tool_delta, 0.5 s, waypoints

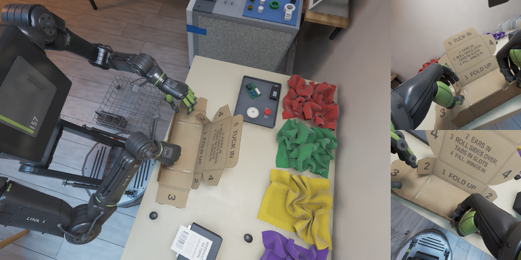R -119 767 226, -27 92 30, 92 33 -19, 0, tips 13 33 123, 21 44 122, 5 46 122, -13 47 122, -28 49 109. L -58 715 367, 24 90 -37, -90 35 26, 40, tips 15 -19 124, 22 -74 125, 4 -74 126, -13 -75 122, -28 -77 109. Base. Camera 1615, -1 93 37, 100 1 0

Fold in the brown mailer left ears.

R498498506501500501500t504534483i498485492m500496498r501497499l500500500 L455538512518514495501t500500500i500500501m500500500r500500500l500500499 B500500500
